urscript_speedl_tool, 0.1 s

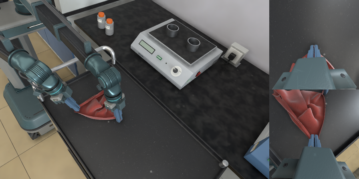R -182 702 409, 41 91 -2, -5 0 -100, 2. L 9 716 372, 19 97 -16, -61 -1 -79, 2. Camera 1580, 9 79 60, 99 -11 0

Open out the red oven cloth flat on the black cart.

speedl(in_tool([0.012, 0.003, -0.016, -0.32, 0.16, -0.53]), a=5) # right
rq_move(255) # right
speedl(in_tool([0.011, -0.022, -0.025, -0.37, 0.34, 0.09]), a=5) # left
rq_move(246) # left
